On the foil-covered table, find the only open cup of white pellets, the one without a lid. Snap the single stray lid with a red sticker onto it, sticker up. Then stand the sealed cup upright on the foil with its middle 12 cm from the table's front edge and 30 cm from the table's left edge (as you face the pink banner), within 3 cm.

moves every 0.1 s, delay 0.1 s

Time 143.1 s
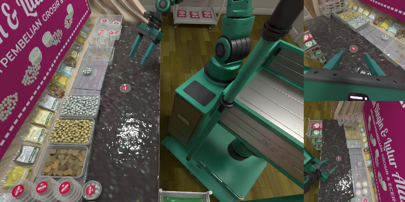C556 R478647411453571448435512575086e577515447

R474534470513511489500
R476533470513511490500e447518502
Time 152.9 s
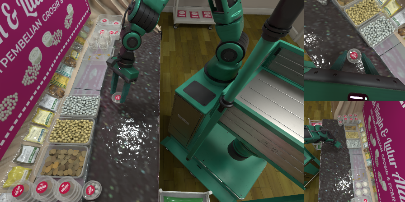C556 R461655358472591471428500569059e542522427

R524504448500487500500
R522505448500488500500
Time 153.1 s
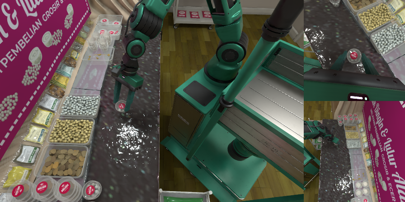C556 R467655346475591468421500562059e540523424

R520506448500490499500
R518508448499491500500
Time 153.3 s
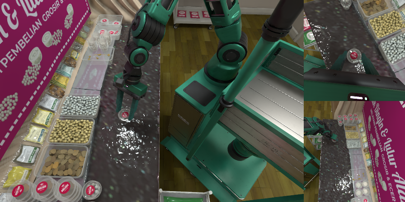C556 R470656339477591467417500556059e536524420

R515509454499492500500
R513511459500495500500
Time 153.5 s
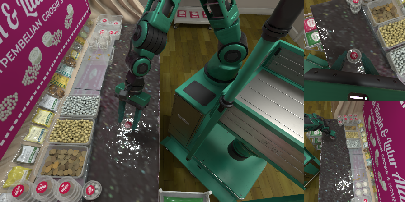C556 R474658327480591465414500550059e532527415

R510512465500498500500
R507513475
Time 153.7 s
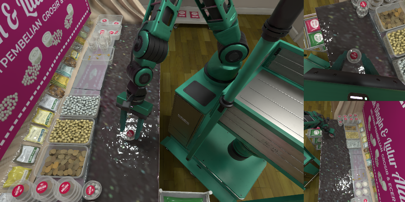C556 R477661316482592464411500546059e528530410

R505515481
R503513489
